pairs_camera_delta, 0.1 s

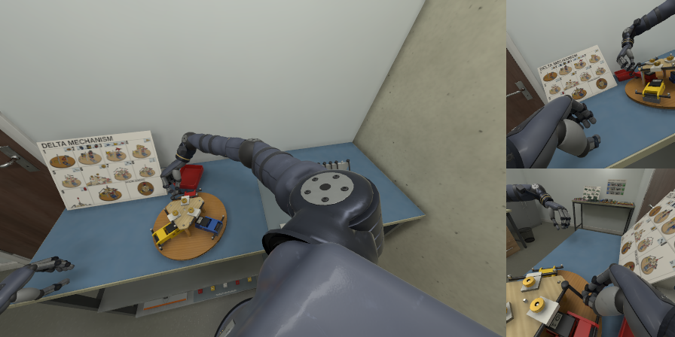R -325 96 705, 14 96 23, -97 17 -14, 0, tips 17 44 124, 25 52 126, 6 52 124, -10 41 60, -22 41 54. L -545 308 488, 27 34 90, 19 90 -40, 20, tips 15 -30 124, 21 -64 126, 4 -64 125, -12 -65 122, -27 -67 110. Base. Head -55 46. Camera 666, 0 -70 -72

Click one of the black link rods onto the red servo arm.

R: position x=+1 y=+14 z=+8 rotation rx=+0.1 ry=+0.2 rz=-0.6 grip=+1 thumb thumb_x=-2 thumb_y=+5 thumb_z=-2 index index_x=-2 index_y=-5 index_z=-2 middle middle_x=+0 middle_y=-2 middle_z=-1 ring ring_x=+0 ring_y=+0 ring_z=-1 little little_x=+1 little_y=+0 little_z=-1 | L: position x=-2 y=+0 z=+2 rotation rx=-0.1 ry=+0.1 rz=-0.1 grip=-1 thumb thumb_x=+0 thumb_y=+0 thumb_z=+0 index index_x=+0 index_y=+0 index_z=+0 middle middle_x=+0 middle_y=+0 middle_z=+0 ring ring_x=+0 ring_y=-1 ring_z=+0 little little_x=+0 little_y=-1 little_z=+0 | base forward=+0 left=+0 turn_left=+0.0
